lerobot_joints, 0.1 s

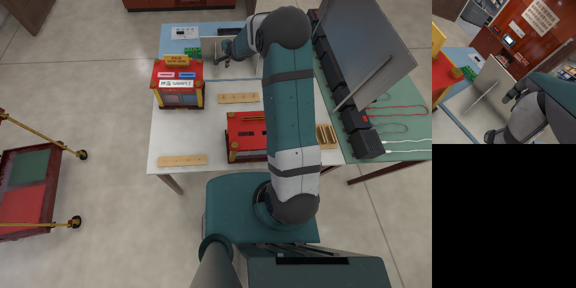R joints -9 47 91 -9 -1, 745 127 1057, 24 3 -97, 96 17 24, 37, tips 15 11 124, 15 82 125, 7 44 75. Torso joints 788. Base. Head 0 66. Camera -1 173 1716, 41 0 -91, 0 -100 0
{"j1.pos": -9.3, "j2.pos": 47.4, "j3.pos": 91.2, "j4.pos": -9.4, "j5.pos": -1.2, "grip.pos": 38, "thumb_x.pos": 15.1, "thumb_y.pos": 11.2, "thumb_z.pos": 124.2, "index_x.pos": 15.5, "index_y.pos": 82.4, "index_z.pos": 125.1, "middle_x.pos": 6.6, "middle_y.pos": 43.6, "middle_z.pos": 74.5, "t1.pos": 787.6, "forward.pos": 0.0, "left.pos": 0.0, "turn_left.pos": 0.0, "pan.pos": -0.1, "tilt.pos": 65.9}

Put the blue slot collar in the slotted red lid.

{"j1.pos": -9.3, "j2.pos": 47.4, "j3.pos": 91.3, "j4.pos": -9.6, "j5.pos": -1.2, "grip.pos": 37, "thumb_x.pos": 15.3, "thumb_y.pos": 11.5, "thumb_z.pos": 124.2, "index_x.pos": 15.5, "index_y.pos": 81.4, "index_z.pos": 125.1, "middle_x.pos": 6.6, "middle_y.pos": 43.7, "middle_z.pos": 74.6, "t1.pos": 787.5, "forward.pos": 0.1, "left.pos": 0.0, "turn_left.pos": 0.0, "pan.pos": -0.1, "tilt.pos": 65.9}
